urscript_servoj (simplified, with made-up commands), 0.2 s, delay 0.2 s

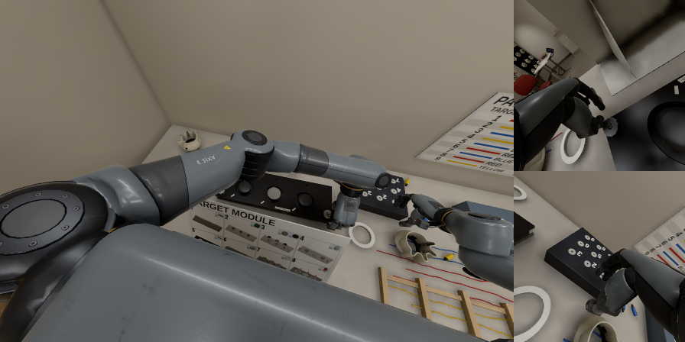R joints 38 104 -90 118 -2 -17 102, 451 -400 106, 0 1 -100, 100 2 0, 52, tips 17 12 124, 27 81 124, 6 81 125, -13 40 67. L joints 73 -6 -83 55 111 -81 -104, 373 -185 62, -1 0 -100, 99 13 -1, 0, tips 13 -41 119, 25 -66 124, 6 -43 69, -13 -41 63. Torso joints 743. Base. Head 17 57. Camera 116 19 684, 52 16 -84, 29 -96 0
right: servoj([0.6631, 1.8138, -1.5734, 2.0615, -0.0383, -0.2901, 1.7744])
right: rq_move(117)
right: set_thumb([0.017, 0.012, 0.124])
right: set_index([0.027, 0.081, 0.124])
right: set_middle([0.006, 0.081, 0.125])
right: set_ring([-0.013, 0.040, 0.067])
left: servoj([1.2681, -0.1086, -1.4569, 0.9603, 1.9341, -1.4203, -1.8156])
left: rq_move(255)
left: set_thumb([0.013, -0.041, 0.119])
left: set_index([0.025, -0.066, 0.124])
left: set_middle([0.006, -0.043, 0.069])
left: set_ring([-0.013, -0.041, 0.063])
set_torso([0.743])
set_base([0.000, 0.000, 0.0000])
set_head([0.2994, 1.0003])

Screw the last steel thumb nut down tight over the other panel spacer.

right: servoj([0.6573, 1.8173, -1.5702, 2.0607, -0.0512, -0.2856, 1.7866])
right: rq_move(118)
right: set_thumb([0.017, 0.013, 0.124])
right: set_ring([-0.013, 0.040, 0.068])
left: servoj([1.2871, 0.0693, -1.4247, 1.2128, 1.9356, -1.3012, -1.5402])
left: rq_move(133)
left: set_thumb([0.017, -0.003, 0.123])
left: set_index([0.027, -0.082, 0.125])
left: set_middle([0.006, -0.044, 0.075])
left: set_ring([-0.013, -0.040, 0.066])
set_base([0.000, 0.000, 0.0007])
